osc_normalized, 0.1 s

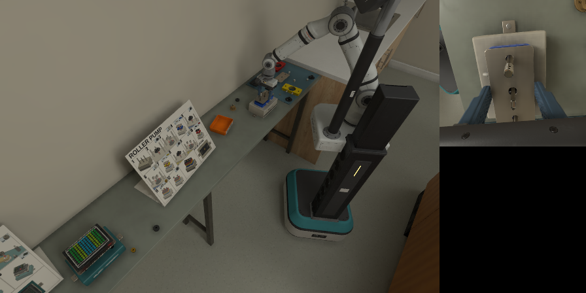R 180 500 977, 0 0 -100, 53 85 0, 60. Base. Camera -1085 603 1947, 65 8 -75, 13 -99 0

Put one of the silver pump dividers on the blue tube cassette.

[-0.001, 0.000, -0.015, 0.000, 0.000, 0.000, 0.16, 0.000, 0.000, 0.000]
